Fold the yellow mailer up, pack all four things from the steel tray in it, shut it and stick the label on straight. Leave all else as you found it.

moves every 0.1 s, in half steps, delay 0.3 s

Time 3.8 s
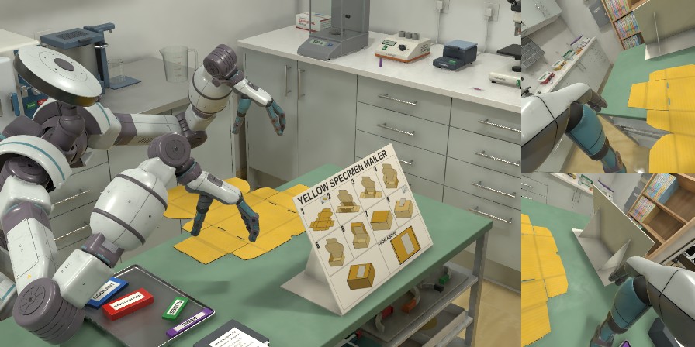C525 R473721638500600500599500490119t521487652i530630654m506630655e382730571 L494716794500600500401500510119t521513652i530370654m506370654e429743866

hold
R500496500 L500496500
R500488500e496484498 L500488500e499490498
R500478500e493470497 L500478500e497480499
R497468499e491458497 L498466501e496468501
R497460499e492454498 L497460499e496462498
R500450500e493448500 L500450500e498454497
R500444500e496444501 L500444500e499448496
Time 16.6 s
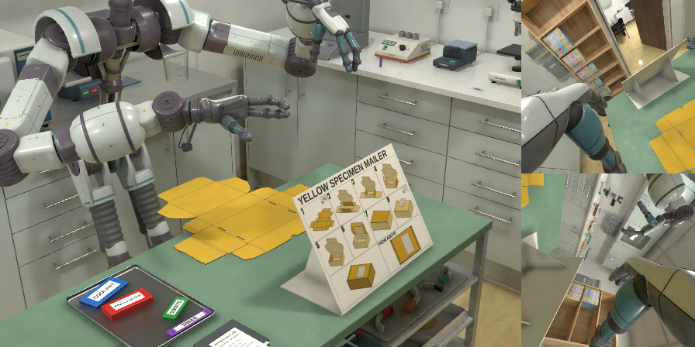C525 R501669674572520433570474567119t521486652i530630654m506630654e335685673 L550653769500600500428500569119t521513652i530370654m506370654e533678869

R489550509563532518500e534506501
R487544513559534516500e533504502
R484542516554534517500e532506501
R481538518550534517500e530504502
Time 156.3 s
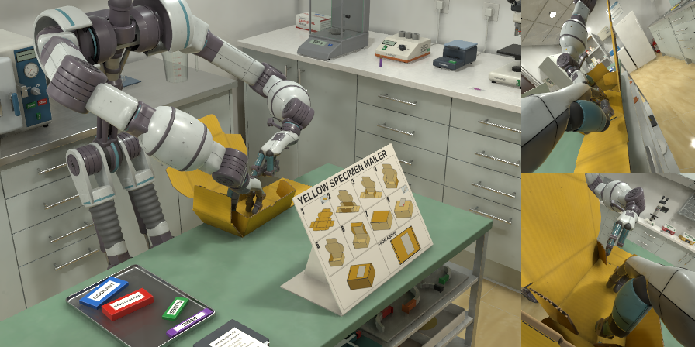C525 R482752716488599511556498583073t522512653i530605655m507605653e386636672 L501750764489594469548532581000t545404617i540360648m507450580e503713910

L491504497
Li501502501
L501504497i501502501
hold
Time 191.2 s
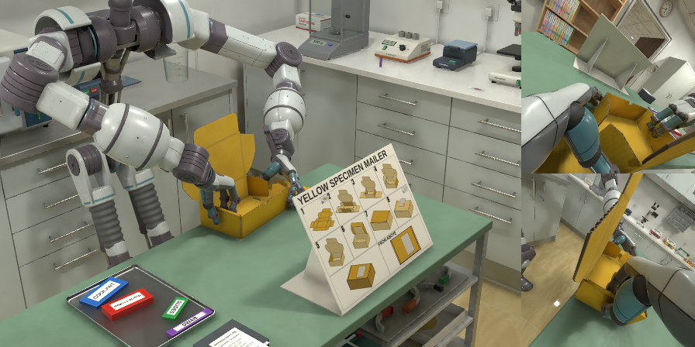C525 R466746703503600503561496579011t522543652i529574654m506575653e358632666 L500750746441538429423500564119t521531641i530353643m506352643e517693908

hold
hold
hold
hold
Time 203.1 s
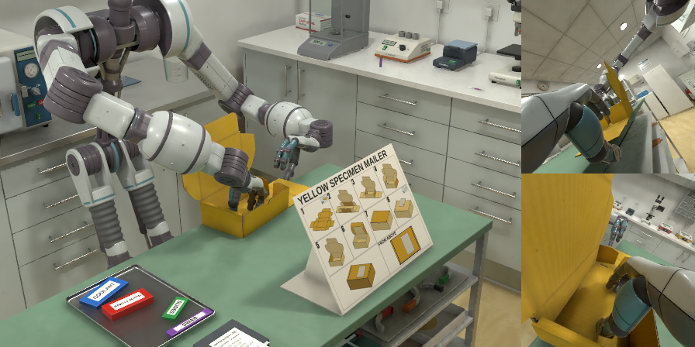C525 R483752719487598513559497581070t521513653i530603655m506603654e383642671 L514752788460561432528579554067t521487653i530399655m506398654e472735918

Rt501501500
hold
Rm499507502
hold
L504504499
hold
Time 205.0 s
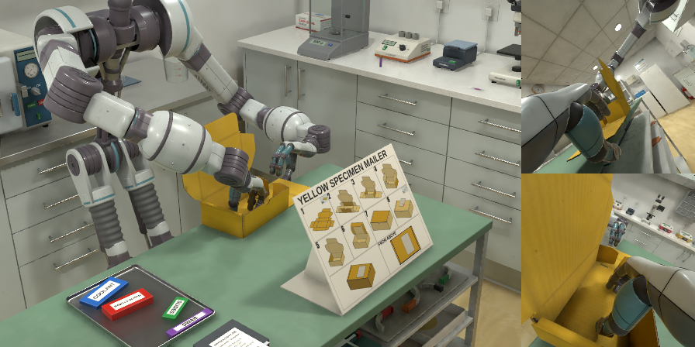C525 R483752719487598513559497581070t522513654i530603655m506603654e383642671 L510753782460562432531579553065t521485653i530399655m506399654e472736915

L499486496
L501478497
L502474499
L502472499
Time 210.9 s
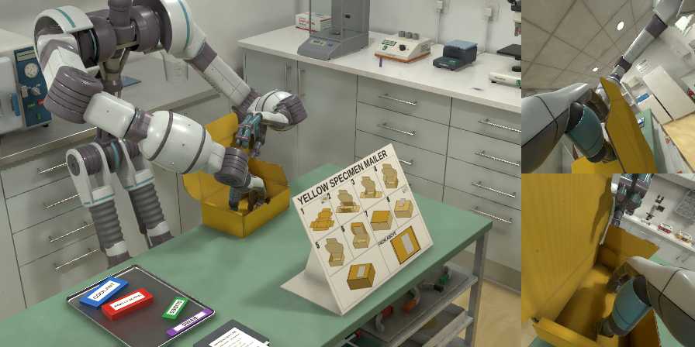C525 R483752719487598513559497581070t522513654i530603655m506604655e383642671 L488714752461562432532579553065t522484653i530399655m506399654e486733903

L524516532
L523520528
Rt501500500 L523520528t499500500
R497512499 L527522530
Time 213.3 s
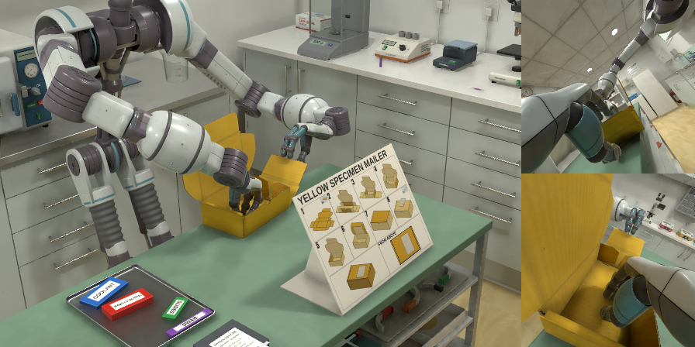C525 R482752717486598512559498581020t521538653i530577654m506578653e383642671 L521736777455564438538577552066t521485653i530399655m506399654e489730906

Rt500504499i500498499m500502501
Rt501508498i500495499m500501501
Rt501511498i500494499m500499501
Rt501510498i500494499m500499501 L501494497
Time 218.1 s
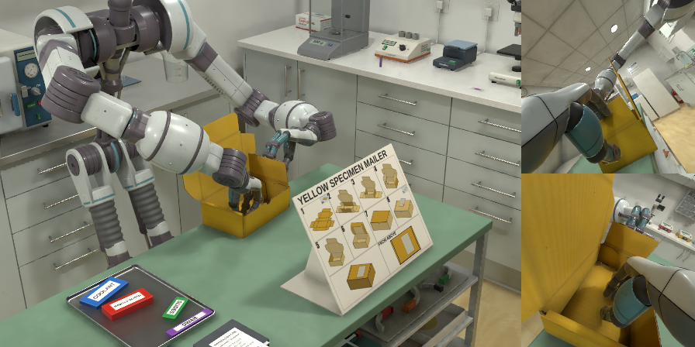C525 R481752717487598513559498581020t522538653i530578654m505578654e382642671 L505732755455565439538576552070t521487653i530398654m506396655e489735894

L483514471507500496500i500499500m500501500
L486512476507498496500t500499500i500499500
L492510484505498497500
Rm499512506 L497506492
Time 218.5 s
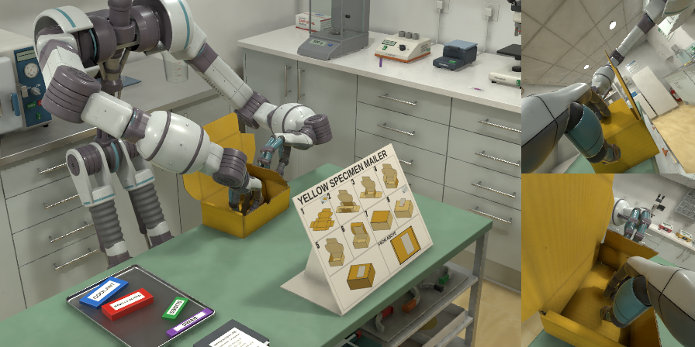C525 R481752717487598512559498581020t522538653i530578654m506578654e382642671 L502734750456567441540574554067t521486653i530399655m505398654e489735891

L501504497502500499500
Lm500499501
Rm500513505
Lm501499501
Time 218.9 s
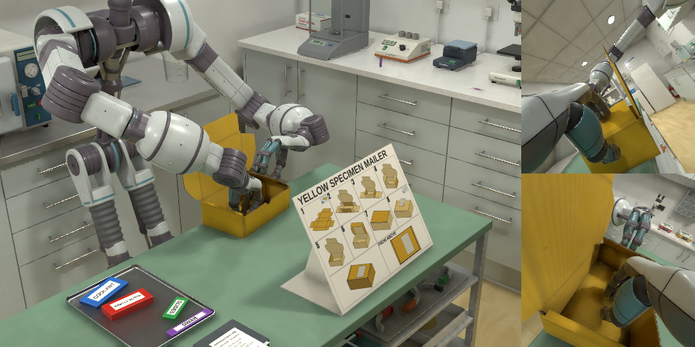C525 R482751717487598512559498581020t522538653i530578654m506578655e382642671 L500735748457569442541572556067t521486653i530398655m505399654e490735890

hold
hold
Rm499513505 L499504496502500499500
L500508493505500497500
L498512489507500496500
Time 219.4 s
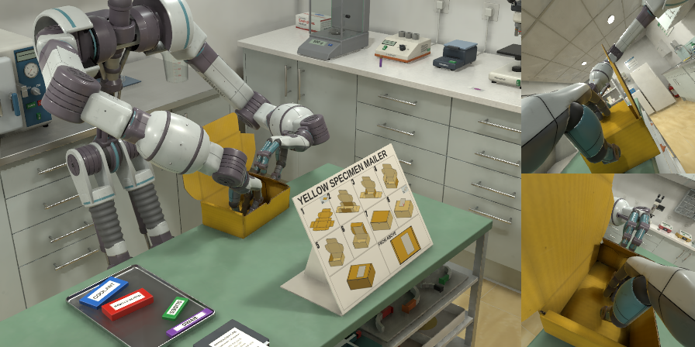C525 R482751717487598512559498581020t522538653i530578654m506578655e382642671 L500735748458569442541572556067t521486653i530398655m506399655e490735890

L496514491508500494500
Rm498514504 L495516489510500493500m499499501
L495516489510500493500t500501500i500499500m499498500
L495518489510502493500
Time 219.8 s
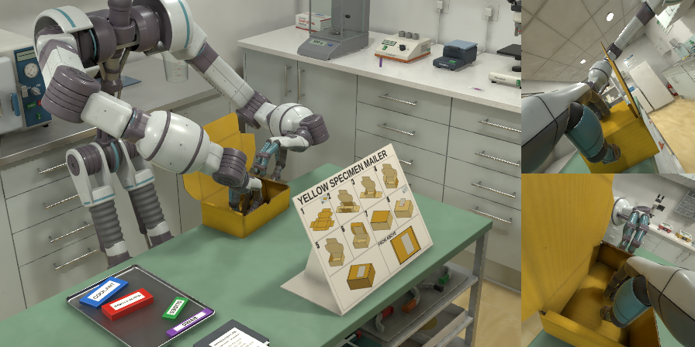C525 R482751717487598512559498581020t522538653i530578654m506578655e382642671 L500736747459572444542569558067t521486653i530398655m507398655e491734890

L497516492510500493500t500499500i500501500m500502500
Rm499513505 L498512494512500492500t500498500m500501500
L499512496513500491500t500494500i500504500m500503500
L502510496512500489500
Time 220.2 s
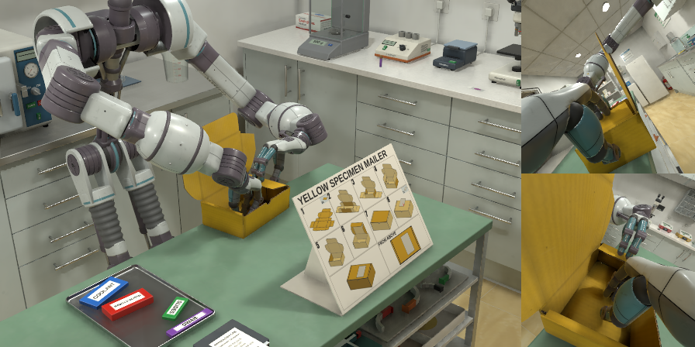C525 R481752717487598512559498581020t522538653i530578654m506579654e382642671 L499739746462577449546564562069t521486653i530397655m506397655e494732889

L502510496513500491500
L503506498515500490500
L502506499515500490500e528474496
L501508497514500488500
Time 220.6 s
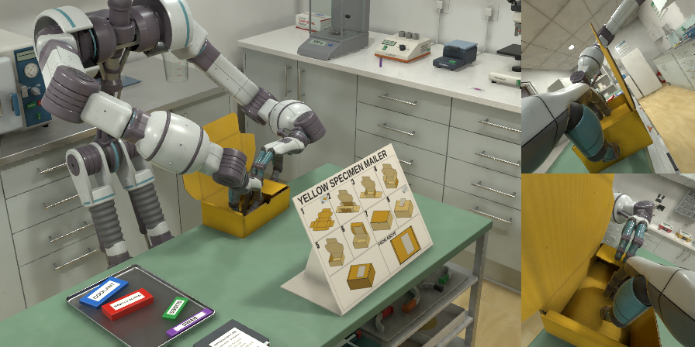C525 R481752717487598512559498581021t522538653i530578654m506579654e382642671 L498741745468584456550554568061t521481653i530400655m506398655e497729888

L502510499515500490500
Rm499512506 L502508496515500490500t500496499i500504499m500504499
L503508498517500489500
L502508499517500489500t500496500i500504500m500504500
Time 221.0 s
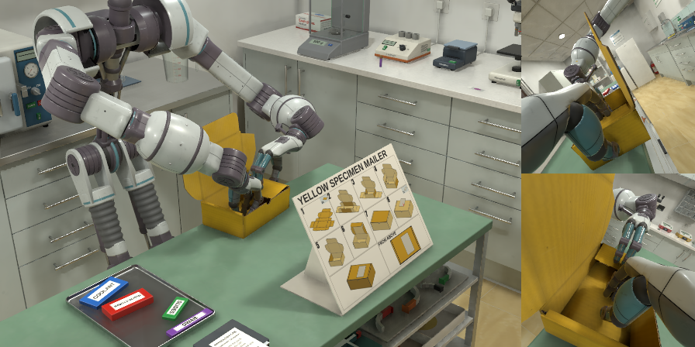C525 R481752717487598512559498581020t522538653i530578654m506579654e382642671 L498743745474589464553545572060t521481653i530401655m505399655e502725888

L503506501515500490500i500504500m500504500
L503506498512500492500t500498500i500504500
L503504498510500493500t500497500i500505500m500504500
L503504498507500496500
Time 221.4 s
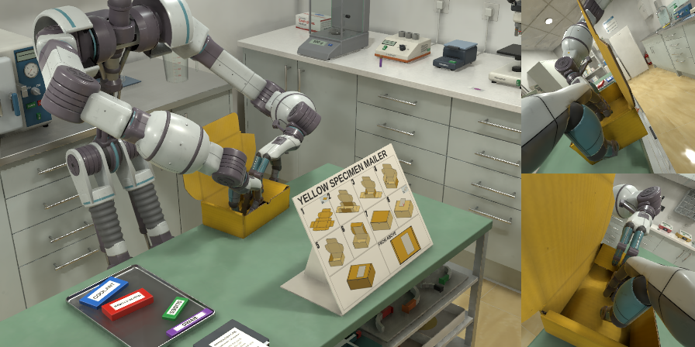C525 R481751717487598512559498581020t522538653i530578654m506578655e382642671 L498744746481594474556533576053t522476653i530403654m505402654e506721885

Lt500497500i500504500m500504500
Lt500497500i500505500
Rm499513504 Lm500504499
Lt500497499i500505499m500504499
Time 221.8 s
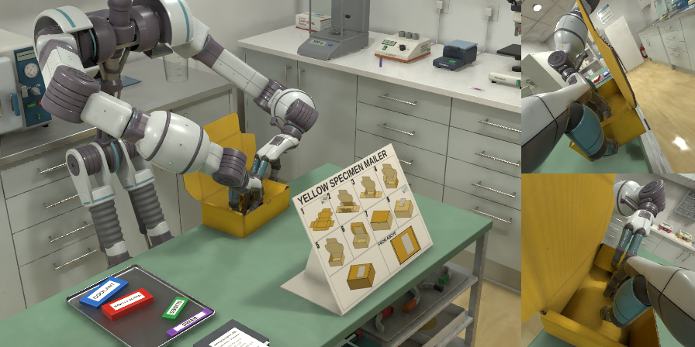C525 R482751717487598512559498581020t522538653i530578654m506578655e382642671 L499744746485597479557526578048t522473653i530406655m505405654e508720883

Li500505499m500504499
Lt500498500i500505499
R500516500 Lm500503500
Rm500511505
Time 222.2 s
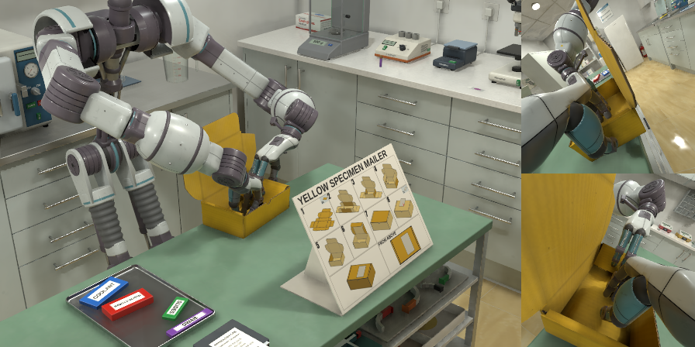C525 R482751717487598513559497581021t522538653i530578654m506579655e382642671 L499744746485597479557526578041t522470652i530408654m505408654e508720883

Lt500498500i500504500m500503500
L503502501502500499500
L502504499503500498500t500497500i500504500m500503500
L502504499505500497500m500503500
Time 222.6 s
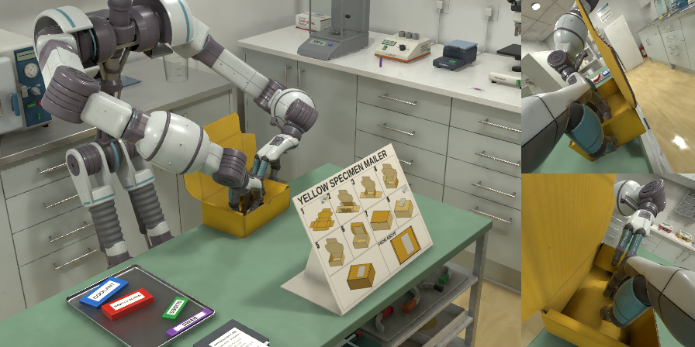C525 R482751717487598512559498581021t522538653i530578654m506579655e382642671 L499744746485597479557526578039t522469653i530410654m505409654e508720883

Rm499510504 L501504497505500497500t500497499i500505499m500503499
L502504499507500496500t500497499m500503499
L502506499507500496500
Rm499510504 L502506499507500496500
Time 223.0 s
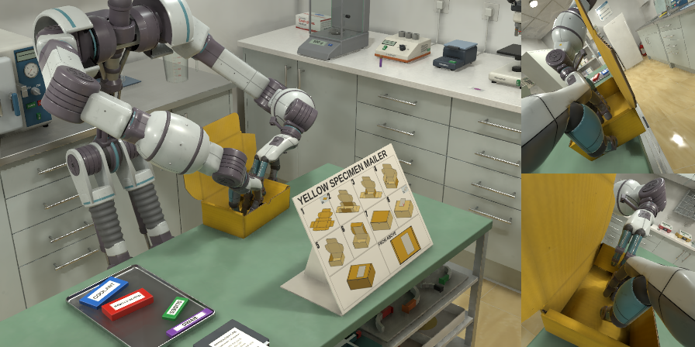C525 R482751717487598512559498581021t522538653i530578654m506579655e382642671 L499744746487597482557523579036t522468653i530412655m505411654e508719882

L502506499507500496500
Rm499509504 L502506499508500494500
L502506499508500494500t500498500
L502506499508500494500
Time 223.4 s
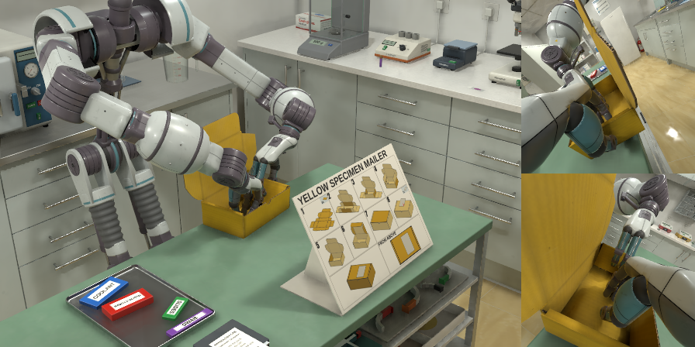C525 R482751717487598512559498581021t522538653i530578654m506579655e382642671 L499745746489598485558518579033t522467652i530413654m505413654e510718881

L503506498507500496500
L503504498505500497500m500501500
Rm499509504 L503502501505500497500t500499500i500502500
L503502501
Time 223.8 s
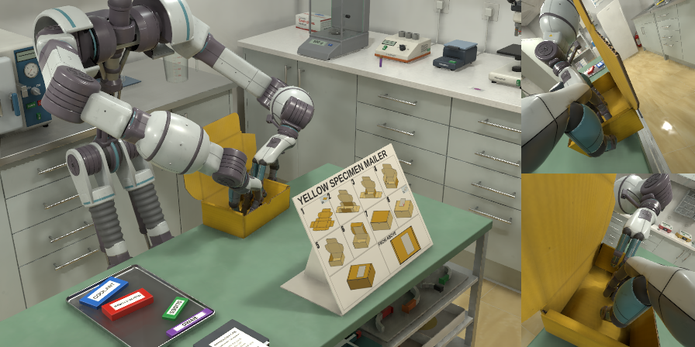C525 R482751717487598513559498581021t522538653i530578654m506579655e382642671 L499746746493599491558511580031t522465652i530414654m505413653e511717879

L504502499503500498500m500502500
Rm499508504 L504502499503500498500t500499500i500503500
L504502499503500498500
L504502499503500498500t500499500m500502500
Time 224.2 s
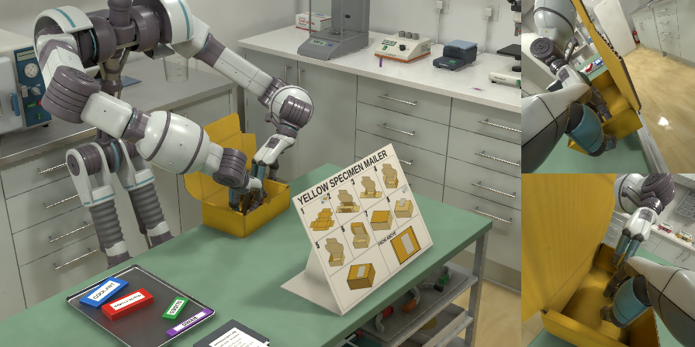C525 R482751717487598513559497581021t522538653i530578654m506579655e382642671 L499746746495600493559508581030t522465652i530415654m505414654e512716878

L506504501t500499500i500503500
L504502502502500499500t500499500m500502500
Rm499508504 L504502502t500499500i500504500m500503500
L506502501502500499500t500498500i500504499
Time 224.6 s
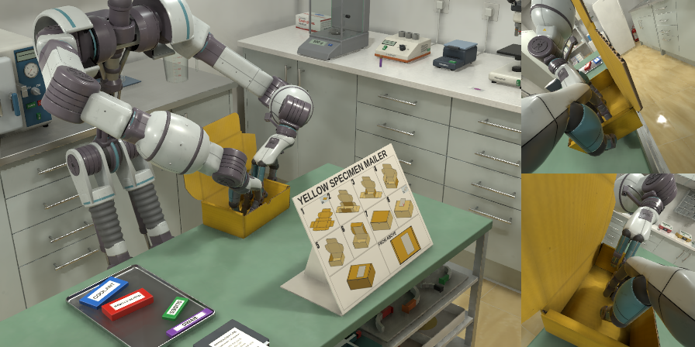C525 R482751717487598513559497581021t522538653i530578654m506579655e382642671 L499745746497600495559506581028t522464652i530415654m505415654e512716877

hold
Lt499498500i500504499m500503499
hold
hold
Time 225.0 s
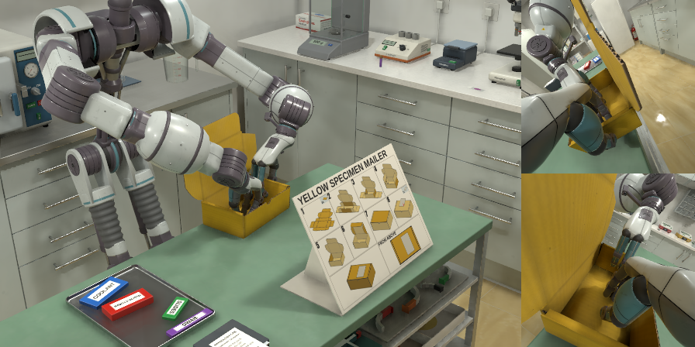C525 R482751717487598513559497581021t522538653i530578654m506579655e382642671 L500746747498600496559505581025t522462652i530417655m505416654e513716877

Rm499507504 Lt500498499i499505499m500503499
Lt500497499
Lt500496499i500506499m501503499
Lt500496499m501503500
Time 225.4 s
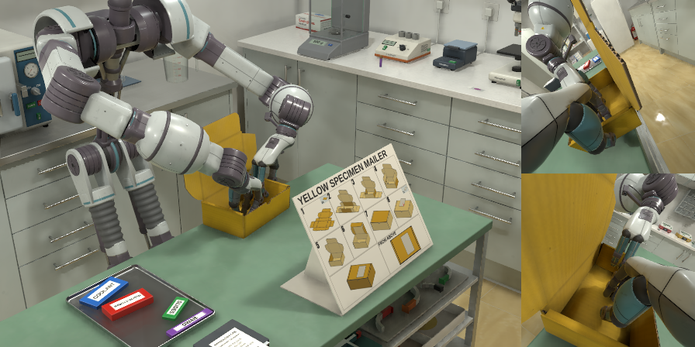C525 R482751717487598513559497581020t522538653i530578654m506579655e382642671 L500746747498600496559504581024t522461652i530417654m505417654e513716877

Lt500495499i500506499m500503500
Lt500494499m500503500
Lt500493498i500507498m500504499
Rm500508503 Lt501492498i500507498m500504499
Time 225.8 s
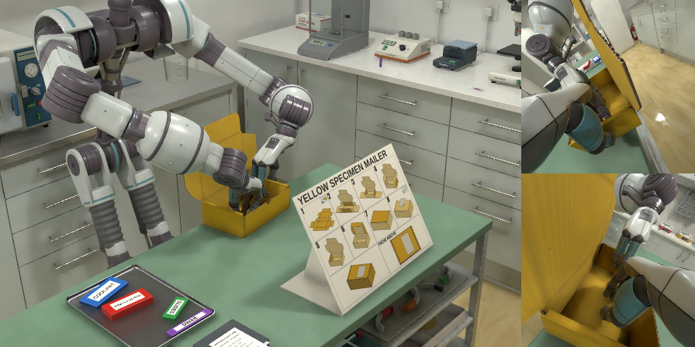C525 R482751717487598513559497581020t522538653i530578654m506578655e382642671 L500746747498600496559504581020t522459652i530420654m506419654e513716877

Lt501491498i500507498m500504499
Lt501490497i499507498
Lt501489497i499508498m500504499
Lt501488497i500509498m500505499
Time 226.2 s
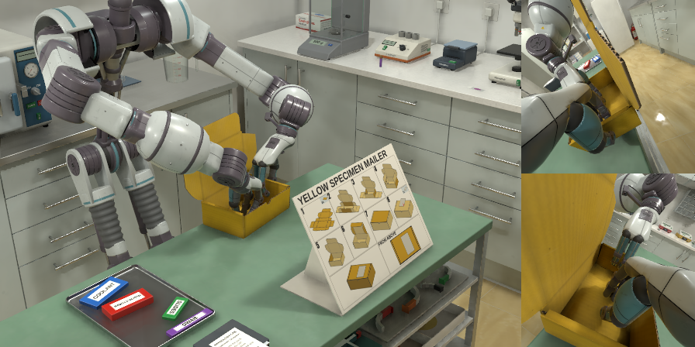C525 R482752717487598513559498581020t522538653i530578654m506579654e382642671 L500746747498600496559504581015t522458652i530422654m506422654e513716877

Lt501487496m500505498
Lt501485495i500510497m500506498
Rm499507504 Lt501484495i499511497
Lt501483495i499512497m500507498
Lt501482494i500512496
L502502499t501480493i500513495m501508497
Lt502479493i500514495
hold
Lt502477492i499515495m500508497
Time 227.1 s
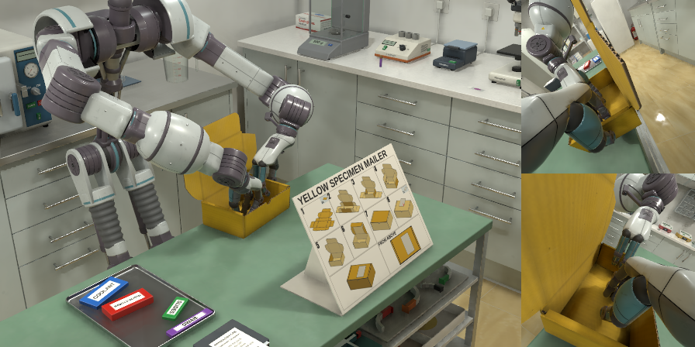C525 R482752717487598513559497581020t522538653i530578654m506578655e382642671 L500746747498600496559505581014t522457652i530423654m505423654e513716877

hold
Lt502476491i499516495m500509497
hold
Lt503475491
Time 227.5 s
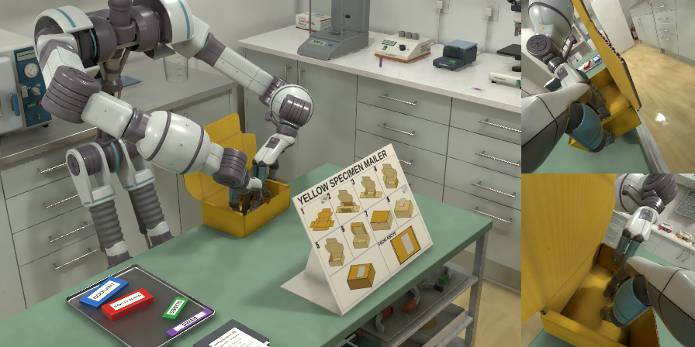C525 R482752717487598513559497581020t522538653i530578654m506578654e382642671 L500746747498600496559505581012t522457652i530424654m506423654e513716877

hold
hold
Rm499509504 Lt502475490i500513495m500507497
hold
